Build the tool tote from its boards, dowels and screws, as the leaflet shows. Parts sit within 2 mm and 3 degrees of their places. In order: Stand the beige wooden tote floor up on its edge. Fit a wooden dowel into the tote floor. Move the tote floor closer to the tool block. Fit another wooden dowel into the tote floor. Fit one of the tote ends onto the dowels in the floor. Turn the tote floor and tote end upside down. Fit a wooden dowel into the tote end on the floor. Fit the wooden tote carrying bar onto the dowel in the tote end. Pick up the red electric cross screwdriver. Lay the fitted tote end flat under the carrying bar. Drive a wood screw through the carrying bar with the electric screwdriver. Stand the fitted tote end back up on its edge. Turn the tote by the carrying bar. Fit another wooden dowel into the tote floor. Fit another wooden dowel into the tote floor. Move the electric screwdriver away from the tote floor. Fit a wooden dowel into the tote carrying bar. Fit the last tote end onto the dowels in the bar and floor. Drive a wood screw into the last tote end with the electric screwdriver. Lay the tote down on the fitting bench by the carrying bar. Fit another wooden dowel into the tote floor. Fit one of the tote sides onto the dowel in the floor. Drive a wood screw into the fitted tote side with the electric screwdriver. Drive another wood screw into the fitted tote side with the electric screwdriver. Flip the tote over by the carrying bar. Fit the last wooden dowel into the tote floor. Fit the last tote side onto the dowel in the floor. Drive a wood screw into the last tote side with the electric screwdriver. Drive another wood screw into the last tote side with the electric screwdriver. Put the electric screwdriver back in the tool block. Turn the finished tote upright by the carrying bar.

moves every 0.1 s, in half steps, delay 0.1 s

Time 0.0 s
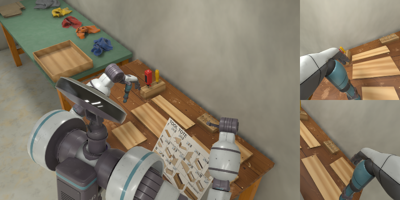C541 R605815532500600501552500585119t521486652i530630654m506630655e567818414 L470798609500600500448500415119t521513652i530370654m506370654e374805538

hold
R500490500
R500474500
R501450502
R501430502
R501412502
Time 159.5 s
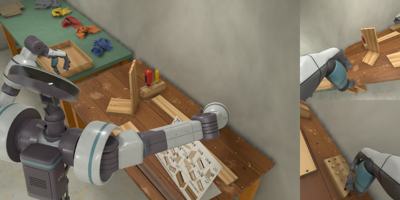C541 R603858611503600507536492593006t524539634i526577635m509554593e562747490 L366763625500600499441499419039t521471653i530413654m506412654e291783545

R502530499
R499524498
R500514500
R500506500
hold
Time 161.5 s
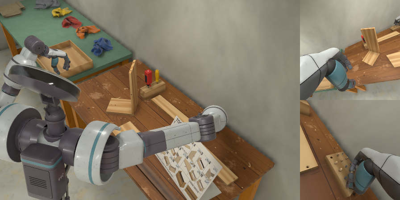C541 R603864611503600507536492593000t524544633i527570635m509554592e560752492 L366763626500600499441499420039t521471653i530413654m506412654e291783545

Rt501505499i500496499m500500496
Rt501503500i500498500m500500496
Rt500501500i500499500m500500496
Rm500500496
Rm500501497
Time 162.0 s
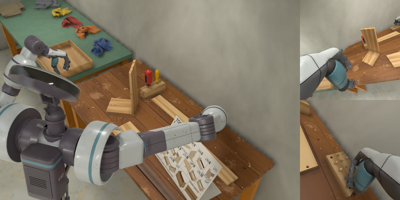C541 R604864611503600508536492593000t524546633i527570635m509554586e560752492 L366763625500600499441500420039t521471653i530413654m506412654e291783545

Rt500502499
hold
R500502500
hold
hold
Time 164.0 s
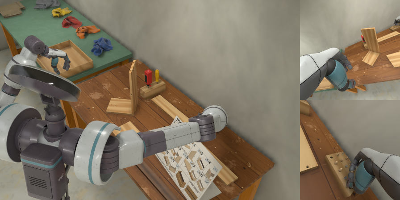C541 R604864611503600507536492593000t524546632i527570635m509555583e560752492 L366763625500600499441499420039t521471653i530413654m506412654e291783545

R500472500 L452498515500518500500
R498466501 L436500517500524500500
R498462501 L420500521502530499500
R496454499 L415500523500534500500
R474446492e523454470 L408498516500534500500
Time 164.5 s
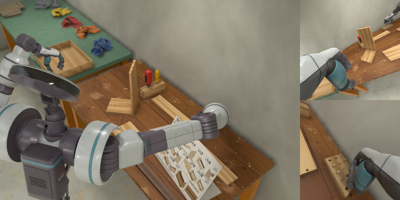C541 R603857611503600508536492593000t524546632i527570635m509555583e562746491 L353763629500600500427500432039t521471653i530413654m506412654e285780542

R448436485e532454448 L410498505500534500500
R427432480e534456441 L431498485500530500500
R415428478t501503499i500498499m500500501 L461498468500526500500e469484479
R410432475i500497499m500500499 L487500464498520501500e466482478
R410432475499498503500t501504499m500500498 L498500471498512501500e472480481
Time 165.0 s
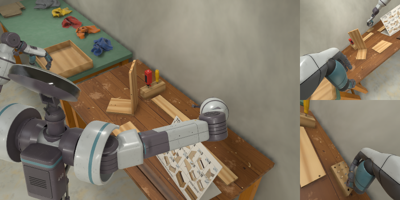C541 R590841608504600508536491593000t524546632i527570635m509555583e569734479 L334763628501600501411501455039t521471653i530413654m506412654e277776537

R411432477i501496499m500501497 L503500484498506501500e483488489
R409432478i501496498m500501497
R408436476t501505498i501495498 L500502500
R409432478498498501500
R409432478m500500499
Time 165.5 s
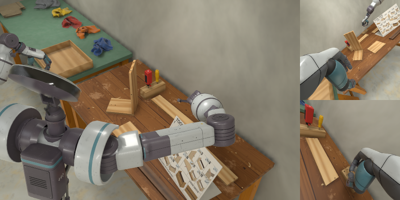C541 R568824601503600508535491593000t524546633i528569635m509556580e574727467 L334763625500600500408500460039t521471653i530413654m506412654e273773535

R411432477e503472486
R411432477e501470491
R409432478e501474496
R409434478496498501500e499478498
R409434478e499478503
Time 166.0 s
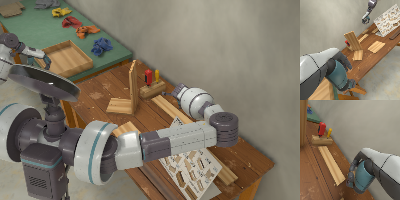C541 R545806595503600508535491593000t524546633i528569635m509556579e575721463 L334763624501600500408501460039t521471653i530413654m506412654e273773535

R411428479499498503500e498472505
R410434475
R408434476498498501500
R408430480
R403438484e485466540
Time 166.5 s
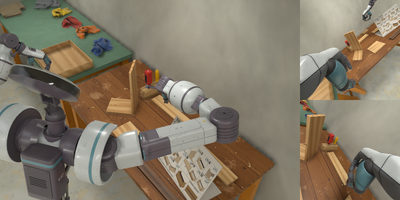C541 R522789589503600508534491594000t524546633i528569635m509556579e574716464 L334763624500600500408500460039t521471653i530413654m506412654e273773535

R398448490e481464552
R392460501498498501500e473468567
R396476508e470476575
R433488508497498499500
R474494503
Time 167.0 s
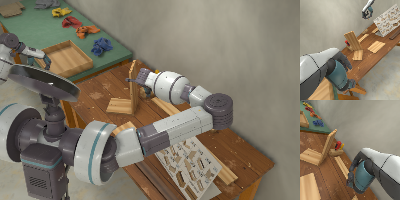C541 R496776588502600508533491594000t524546633i528569635m509556579e569708477 L334763624500600500408500460039t521471653i530413654m506412654e273773535

hold
Rt501504499i500497499
Rt501502499i500498499m500500501
Rm500499503
R497502503m500499504 L499504503
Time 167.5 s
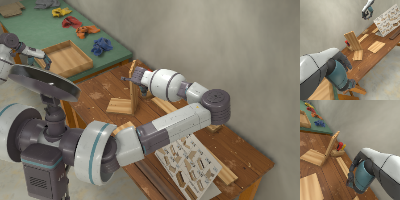C541 R493776588503600507532492594000t524546633i527569636m509556579e568707480 L335763624500600500408500460039t521471653i530413654m506412654e273773535

L499504503
R501500502
hold
hold
hold
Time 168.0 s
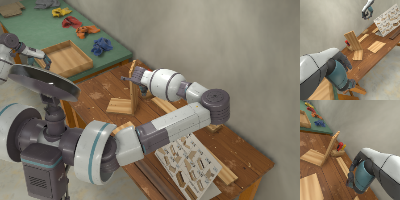C541 R493776588503600507532492594000t525546633i527569635m509555583e568707481 L334763625500600500408500460039t521471653i530413654m506412654e273773535

R455502512
R411504524500498500500e460490578
R385508534m500500501e444490603
R385510535500498500500t501503499e439490601
R388514532e434496599
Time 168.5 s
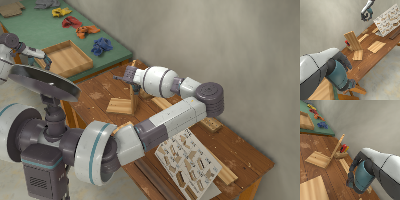C541 R479776592503600508531492595000t525546633i527569635m509555583e561706493 L334763625500600500408500460039t521471653i530413654m506412654e273773535

R392510531m500500499e430496594
R395510532502498499500t501504498i501497498m500500498e425500591
R393518535i501496498m500501497e421506588
R399526545500498500500t501505498m500501497e421514582
R409540554500498500500t500503499i500497499e422522573
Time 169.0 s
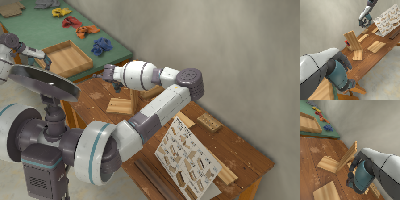C541 R451780600503600507530492595000t525546633i528569635m509555582e543706518 L334763624500600500408500460039t521471653i530413654m506412654e273773535

R431562561e432538563
R454572568t501504498i501496498e442546551
R477582570503498501500t501505498e455552540
R492588571i501495498m500500499e464556530
R501590572e467558525
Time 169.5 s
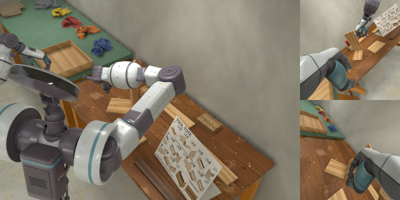C541 R435795616503600506529493595000t525546633i528569635m509556580e525715533 L334763625500600500408500460039t521471653i530413654m506412654e273773535

R505590573e466558523
R503588573e463558522
R503592571e459560521
R503590573e456560520
R505590573e452562520
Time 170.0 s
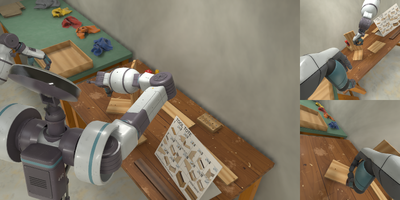C541 R434817635503600506529493595000t525546633i528569635m509556579e514729540 L334763625500600500408500460039t521471653i530413654m506412654e273773535

R505590573e449564517
R504588571e442562515
R503584567e439562514
R503580561502498499500e440560511
R505570549e450552508
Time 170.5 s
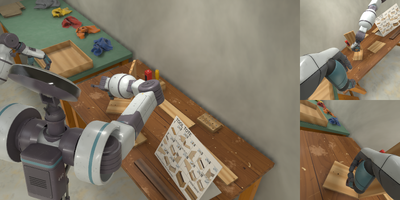C541 R434840653502600506529494596000t525546633i528569635m509556579e499744545 L334763625500600500408500460039t521471653i530413654m506412654e273773535

R506558534e458542502
R505554519e470538498
R505554509e475538496
R503552503e482536496
R505540502e488526496
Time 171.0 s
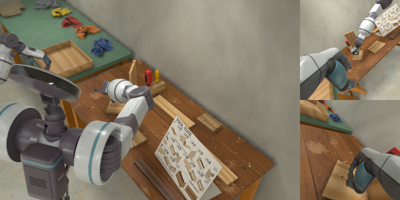C541 R435855661502600506528494596000t525546633i528569635m509556579e488756546 L334763625500600500408500460039t521471653i530413654m506412654e273773535

R503522501t500503498i500497498
Rt500502499i500498499m500500501
R502502499502500499500m500499503
Rm500499504
hold
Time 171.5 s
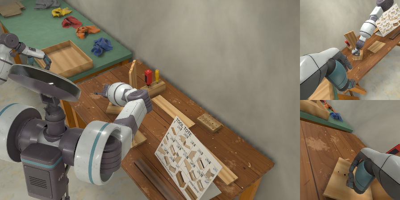C541 R435861662503600507528492596000t524546633i527569635m509555580e486759546 L334763625500600500408500460039t521471653i530413654m506412654e273773535

R500500500
hold
L500498500
hold
hold
hold
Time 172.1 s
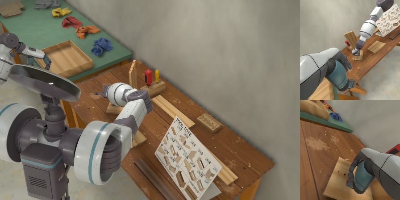C541 R435861661503600507528492596000t524546633i527569635m509555583e486759546 L334763625500600500408500460039t521471653i530413654m506412654e273773535

R497504503
R492508507
R490512508
R492514507 L500500500
R496514506
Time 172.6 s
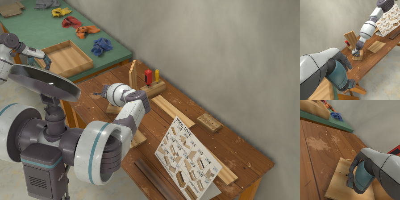C541 R434863663503600507528492596000t524546633i527569635m509555583e483761546 L334763625500600500408500460039t521471653i530413654m506412654e273773535

R499514503
R500512500
R500512500
Rt501503499m500500501
R502508499
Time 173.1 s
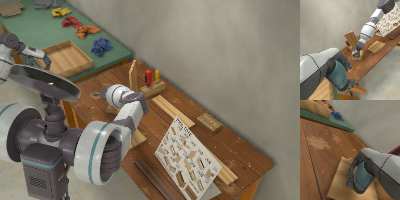C541 R433865663503600507528492596000t524546633i527569635m509555583e481763545 L334763624500600500408500460039t521471653i530413654m506412654e273773535

Rt501504499i501497498m500500499
Ri501496498m500501497
Ri500497499m500500498
Rt500501500i500499500m500500501
Rt500499500i500501500
Ri500501500
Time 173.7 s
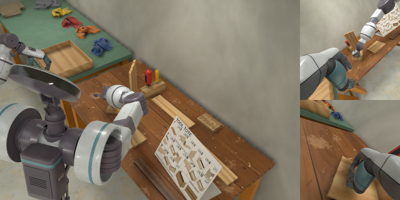C541 R433866663503600507528492596000t525546633i527569635m509555581e481764545 L334763625500600500408500460039t521471653i530413654m506412654e273773535

Rt500499500i500501500m500500501
Rt500498500i500501500
Rt500496500i499503500
Rt500495500i499504500 L500500500
Rt500497500i499504500m500500502
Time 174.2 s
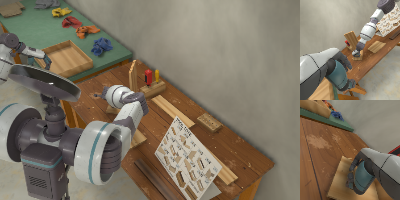C541 R434866663503600507528492596001t525542633i527572635m509555583e481764545 L334763625500600500408500460039t521471653i530413654m506412654e273773535

Rt499500500m500499505
Rt500501500m500500507
Rm500500506
Rm500500505
hold
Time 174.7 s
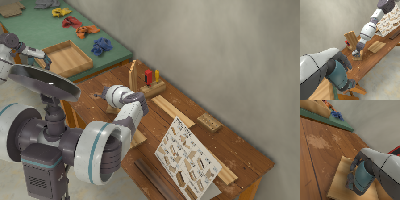C541 R434866663503600507528492596003t524541633i526575635m509554591e481764545 L334763625500600500408500460039t521471653i530413654m506412654e273773535

hold
R500488500
R500474500
R501466502e515474505
R500472500e510476505
R498482501
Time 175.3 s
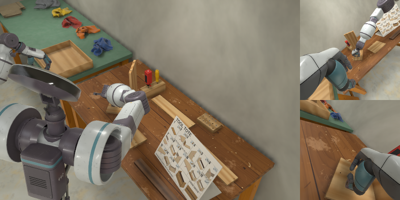C541 R434862663503600508528492596003t525541633i526575635m509554593e483761546 L334763625501600500408500460039t521471653i530413654m506412654e273773535

hold
hold
Rt499501500i500498500
Rt500505500i501495500
hold
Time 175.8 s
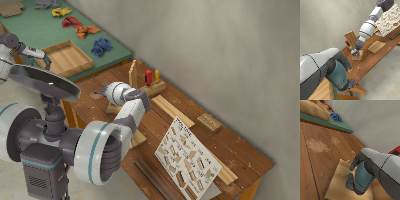C541 R433860663503600507528492596003t524541633i526575635m509554593e483759546 L334763625500600500408500460039t521471653i530413654m506412654e273773535

Ri501495500
Rt500503500i501495500
Rt499503500i500495500
Rt500503500i500496500
Rt500504500
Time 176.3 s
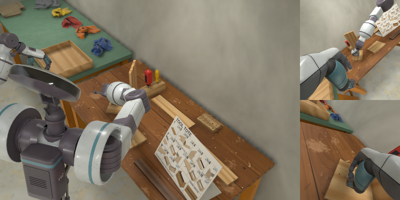C541 R433860663503600507528492596000t524547633i528567636m509554593e483759546 L334763625500600500408500460039t521471653i530413654m506412654e273773535

Rt500501500i500499500
Rt501506497i502493496m500500499
Rt501503498i501495498m500499496
Rt500501499i500497499
Rm500500496
Rm500500496
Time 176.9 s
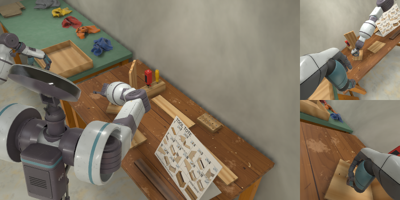C541 R433860663503600507528492596000t524549633i528565636m509553589e483759546 L334763625500600500408500460039t521471653i530413654m506412654e273773535

R501502504496500501500
R503504508494500502500m500501498
R503506509492500503500i500499499m500501499
R501506508493500505500
R501508508492500503500
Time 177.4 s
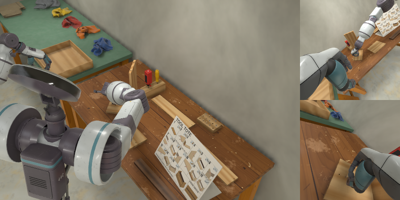C541 R434861664501600504528496596000t524548633i528565636m509554585e481760546 L334763625500600500408500460039t521471653i530413654m506412654e273773535

R503512508
R501516504498500501500e487524494
R501518502t501506497i501495496m500500501e493530492
R502524499t503516491i504485490m500500501e493530492
R501526502t505524485i506477483m500500498e491526493
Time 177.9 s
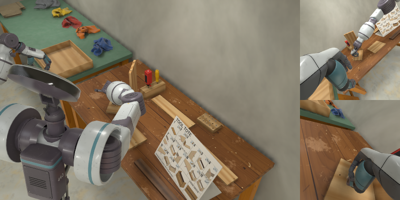C541 R434863665499600500528500596000t524549632i528565635m509555585e478764546 L334763624500600500408500460039t521471653i530413654m506412654e273773535

R501530502t505525484i506477482m500500496e488528491
R503532501t505524484i506479483e488528491
R503534501t505523485m500500496e486528492
R503540501i506480484m500501497e484530491
R503540501t505522485i506481484e487526494
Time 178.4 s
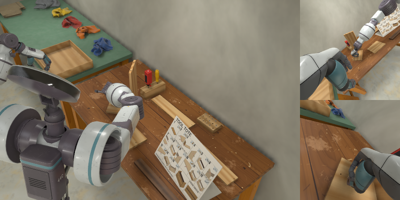C541 R434864665499600501528500596000t523550630i528563633m509555582e476768544 L334763624500600500408500460039t521471653i530413654m506412654e273773535

Rt505521486i506481485m500501498
Ri506482486
Rt504519488i505483488m500501498
R503532501t504517490i505486490m500501498
R503510501t502509495i503493495m500499501e506514494
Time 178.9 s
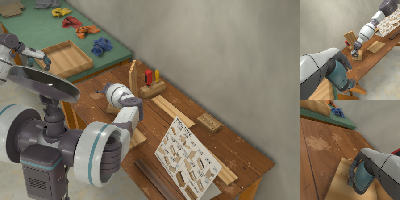C541 R434865665499600500528500596000t524549628i529564631m509556578e476770544 L334763624500600500408500460039t521471653i530413654m506412654e273773535

R501482502t501495502i501508503m500497509e521504494
R501454502t499484505i499518506m500499509
R501432502t499483505i495521507m500500512
R502450499t499488503i496512503
Rt500497501m500500506
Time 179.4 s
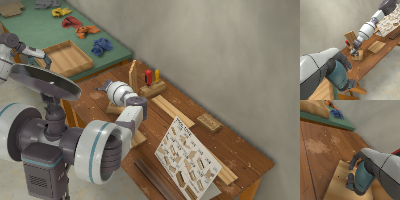C541 R434857666500600501528499596008t524538632i530579636m509555587e482768544 L334763625501600500408501460039t521471653i530413654m506412654e273773535

R499506498t500502500i498498499
Rt500503500i498497499
Rt500503501
Ri499498500
Ri500498500
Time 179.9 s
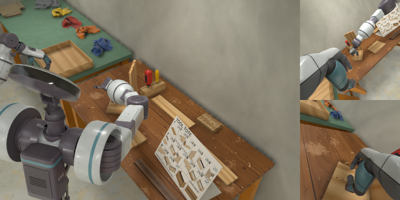C541 R434855666500600500528500596010t523537633i527580635m509555593e483767544 L334763625500600500408500460039t521471653i530413654m506412654e273773535

Rt501501500
hold
Lt500501500i500499500m500499500
R501496491499498498500t500501500i500499500 L509506495500504500500t500505500i500495500m500496500
R501486478498492494500 L520510486500510500500t500508500i500492500m500492500
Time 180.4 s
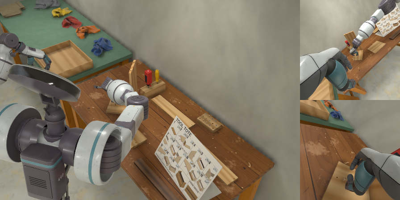C541 R434855665500600500528500596007t524538633i527578635m509555593e484767544 L334763625500600500408500460039t521472653i530412654m506412654e273773535

R505470460496484489500t500501500 L539518473500520500500t500511500i500490500m500490500
R505456445495478485500 L558524460500528500500t500511500i500489500m500489500
R510444433493474481500e576452492 L570532451501534502500e504508501
R511440424492472477500e576444492 L577534449498538501500i500496500e500500500
R518434421492470477500e574440488 L576536447498540501500
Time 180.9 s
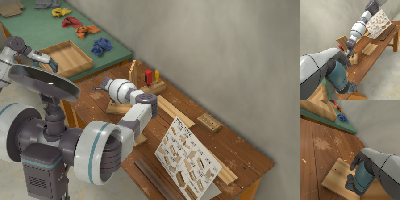C541 R436846655511599499514499599006t524539633i527577635m509555593e497761542 L345767617500600501402500478065t521485653i530399655m506399654e275776535

R526436418490470478500e575440483 L578536446497540499500
R538436422490470478500e575438479 L580536445497540499500
R547438423490472478500e574440475 L580536445498538501500e521510516
R556440426491474480500e574440471 L580534445498538501500e512498517
R561440429491476482500e574438464 L576530447500540500500e525506521
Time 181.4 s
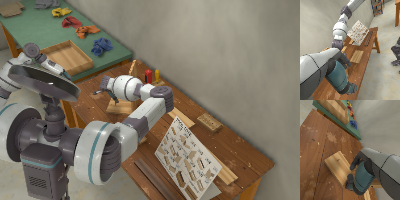C541 R444829635531595500488504599006t524539633i527577635m509555593e516746537 L365777603500600501401500513068t521486653i530398655m506398654e280780538

R566444429490478484500e572442459 L578534446499540498500e536518523
R569446432491480486500e571446455 L578534446497540499500e530504525
R572446433491482488500e571448449 L578534446498538501500e534504528
R572448433491484488500e569452443 L578534446498538501500e549518529
R574450435492486490500e569454439 L580536445497540499500e548512532
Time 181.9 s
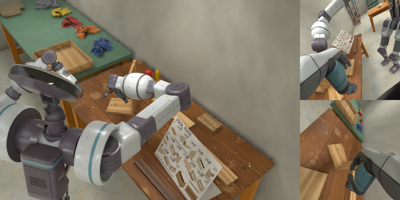C541 R461815617543590503470511595006t524539633i527577635m509555593e536731526 L385784589500600501411499546068t521486653i530398655m506398654e287780544

R577450436493488492500e569456432 L579534448499540498500e545502535
R579450435494490494500e568460424 L576532447500538500500e554510531
R579452435492490496500e566464418 L578532446498538501500e557506534
R581452436493492498500e564466413 L580532445498540501500e558498536
R583456436494492500500e562470407 L578534446499540498500e562500537
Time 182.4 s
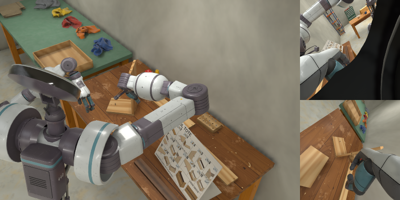C541 R480802600549587504460518590006t524539633i527577635m509555593e553721507 L405793575500600501433499574068t521486653i530398655m506398654e301783552

R584456438494494502500 L580534445499540498500e564496536
R584456438492496503500 L578534446500538500500e572500535
R564464453494498502500 L558524460500528500500
R532486476 L529516479498514501500
R507498495498500501500 L504502499
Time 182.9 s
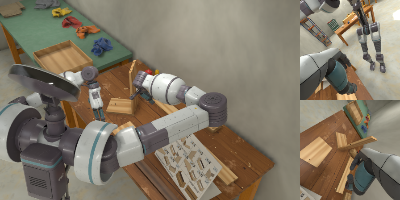C541 R500791585548588504455521587006t524539633i527577635m509555593e567715483 L424801561500600501460499592068t521486653i530398655m506398654e317783561

L495498504499500498500
hold
R522490485499500503500 L520510486500510500500e511486513
R558474460498498505500 L553520466500524500500e546482528
R586462443496498508500 L577528449500536500500e577490531
